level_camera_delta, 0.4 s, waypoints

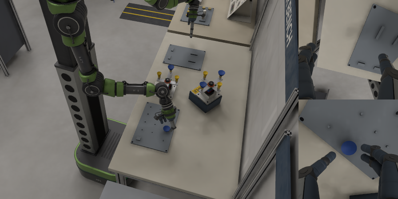R 109 1308 923, 0 100 0, -55 0 84, 52, tips 0 -35 146, 12 34 147, -12 34 147. L 304 1233 1701, 0 100 0, -6 0 -100, 126, tips 0 75 146, 12 -74 146, -12 -74 146. Base. Camera 1374, 1 76 65, 100 -1 0

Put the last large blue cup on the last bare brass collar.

R499514501500490500501t500500500i500500500m500500500 L500500500t500500500i500500500m500500500 B500500500
